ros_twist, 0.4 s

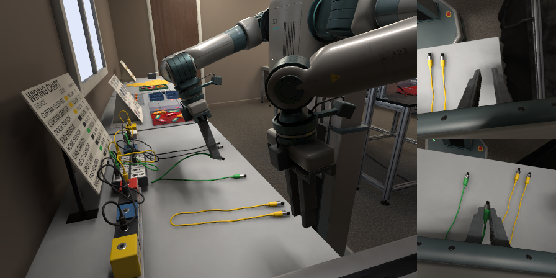R 444 180 135, -28 14 -95, 7 99 13, 14. L 361 498 127, -17 0 -99, 0 100 0, 24. Base. Camera 624 841 447, -22 -90 -36, -96 26 -6

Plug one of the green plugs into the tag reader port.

right_twist: {linear: {x: 0.166, y: 0.059, z: 0.099}, angular: {x: 0.07, y: -0.67, z: 0.27}}
right_gripper: {position: 0.000}
left_twist: {linear: {x: 0.000, y: 0.000, z: 0.000}, angular: {x: 0.00, y: 0.00, z: 0.00}}
left_gripper: {position: 0.024}
cmd_vel: {linear: {x: 0.000, y: 0.000}, angular: {z: 0.000}}
